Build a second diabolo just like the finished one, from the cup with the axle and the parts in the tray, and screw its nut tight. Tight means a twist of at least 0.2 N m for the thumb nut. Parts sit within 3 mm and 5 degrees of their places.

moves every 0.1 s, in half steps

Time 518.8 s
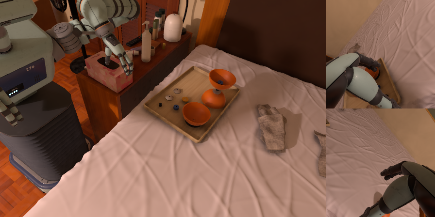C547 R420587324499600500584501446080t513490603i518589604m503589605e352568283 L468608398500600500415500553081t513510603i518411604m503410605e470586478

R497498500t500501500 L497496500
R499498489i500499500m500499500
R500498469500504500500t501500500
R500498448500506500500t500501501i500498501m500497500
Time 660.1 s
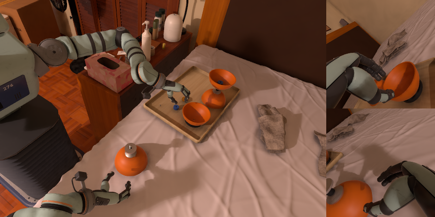C547 R479660315520546587586535462048t513509605i517570605m503570605e378639262 L531642394542591499409542503030t513482604i518439605m503439605e461614465

L498496499
hold
hold
hold
L500502500
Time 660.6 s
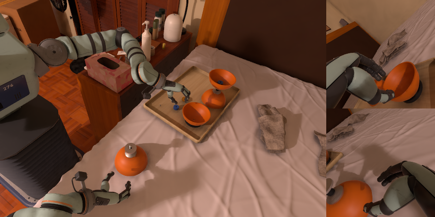C547 R479660315520546587586535462048t513509605i517570605m503570605e378639262 L531643394542591499409542503030t513482604i518439605m503439605e461614465

L502508501t500499500e504506493
L503512500t500495500i500503500m500502500
L504516498t500498500i500502500
L506524500t500497500i500502500
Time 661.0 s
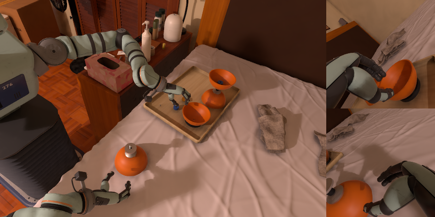C547 R479660315520546587586535462048t513509605i517570605m503570605e378638262 L532647394542591499409542503025t513479604i518441605m504441605e461615464

L508526499t499500500m500501500
L508526499t499500500m500501500
L507526501t500501500m499500500
L506526500t501500500i500501500m500501500
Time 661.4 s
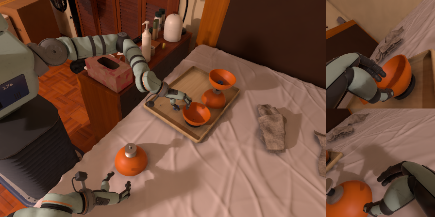C547 R479660315520546587586535462048t513509605i517570605m503570605e378638262 L535654394542591499409542503025t512479604i517442605m503442605e462619463

L506526500i501500500m500499500
L506526500t500495499i500502499m500501499
L504522501t499500500i500499500m501500500
L502514501t500496499i500502500m500502500
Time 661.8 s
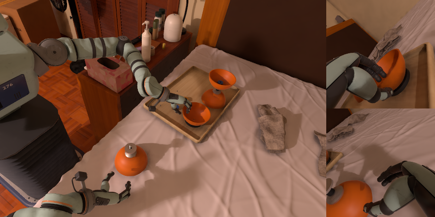C547 R479660315520546587586535462048t513509605i517570605m503570605e378638262 L536659394542591499409542503022t513477604i518443605m503442605e462623462

L500506500t501494499i500504500m500502500
L498500499i500505499
Lt500503500i500499500m500500501
L497496500t499506501m500499500
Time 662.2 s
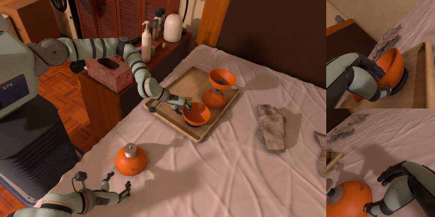C547 R479660315520546587586535462048t513509605i517570605m503570605e378638262 L537661394542591499409542503017t513474603i518445605m503443605e462624462

Lt499506501
Lt500500501i500501501m500503500
Lt500496500i500504500m500504500
Lt500495500m500504500
Lt500495500i500506500m500505500
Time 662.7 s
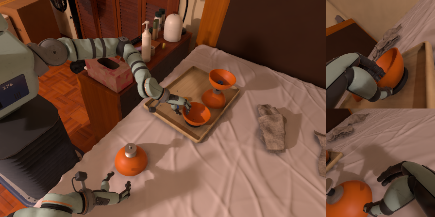C547 R479660315520546587586535462048t513509605i517570605m503570605e378638262 L537661394542591499409542503018t513476604i518446605m503446605e462624462

Lt500496500m500505500
Lt500496500i500504500m500505500
Lt500496500i500506500m500505500
Lt500496500i500506500m500505500
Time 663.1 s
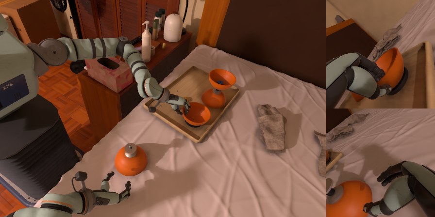C547 R479660315520546587586535462048t513509605i517570605m503570605e378638262 L537661394542591499409542503006t513470604i518451605m503452605e462624462

Lt500496500i500506500m500505500
Lt499500500m500501500
Lt501492497i499505497m500502498
Lt502484493i499509495m500504497
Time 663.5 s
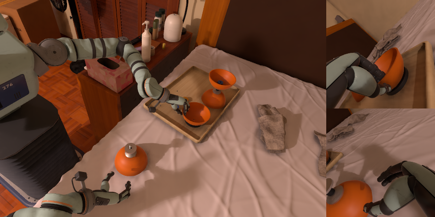C547 R479660315520546587586535462048t513509605i517570605m503570605e378638262 L537661394542591499409542503002t513470605i518456606m503454606e462624462

Lt502481492i499510495m500506497
Lt502487495i499508497m500505498
Li499509497m501505498
Li499509496
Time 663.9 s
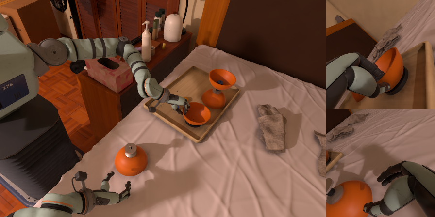C547 R479660315520546587586535462048t513509605i517570605m503570605e378638262 L537661394542591499409542503000t513467604i517456605m503454605e462624462

hold
hold
L497492500
L497490500
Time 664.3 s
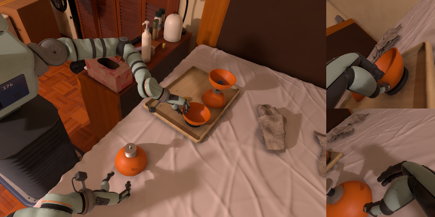C547 R479660315520546587586535462048t513509605i517570605m503570605e378638262 L537661394542591499409542503000t513467604i517456605m504454605e462624462

L497488500
L497484500
L497484500
L497484500
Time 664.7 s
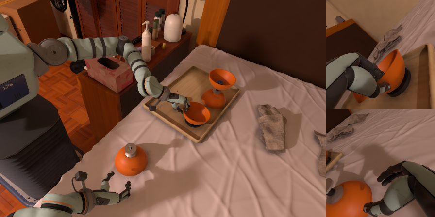C547 R479660315520546587586535462048t513509605i517570605m503570605e378638262 L537659394542591499409542503000t513467604i517456605m504454605e462623462

L498486499
L498488499
Lt501487495i500510496m500506497
Lt501485493i500511495
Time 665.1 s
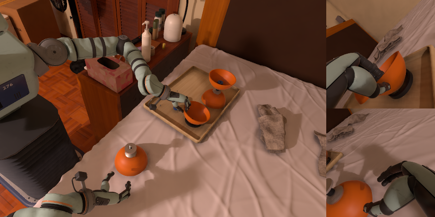C547 R479660315520546587586535462048t513509605i517570605m503570605e378638262 L537657394542591499409542503000t513467604i517456605m504454605e462622462

Lt501483492i499513494m500507496
Lt502482492
L496492499501500498500m500508496
L496482499501500496500i502514494e504494495
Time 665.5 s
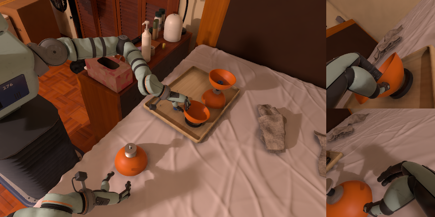C547 R479660315520546587586535462048t513509605i517570605m503570605e378638262 L537657394542591499409542503000t512467603i514456605m503455605e462622462

L494470500500500494500
L496458502499500492500
L497448500501500490500
L493448496501508490500
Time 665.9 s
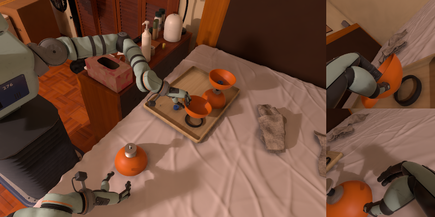C547 R479660315520546587586535462048t513509605i517570605m503570605e378638262 L537649394547588499412547503000t513467603i514456605m503456604e462618463

L487454494499516492500
L479456490499520492500
L473458485500524494500t501482492i502515493m501505497
L463462479500526494500
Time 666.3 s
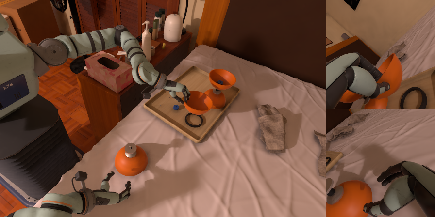C547 R479660315520546587586535462048t513509605i517570605m503570605e378638262 L534641392551586493416552514000t513467603i514456605m503456604e459612467

L454462474500524494500
L451466471498524496500t500482493i498512495
L446470470498526496500i497509496m500509496
L442472469498526496500
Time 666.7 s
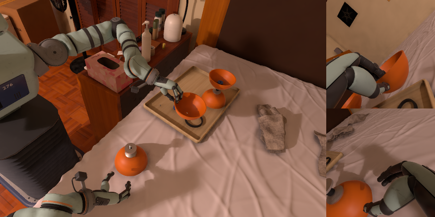C547 R479660315520546587586535462048t513509605i517570605m503570605e378638262 L524634386552584482422555529000t512467603i519457605m504453605e456605471

L439476470497524495500t502482492i498511494m500509495
L442482469497524495500
L448488469498526496500
L451492469500526497500
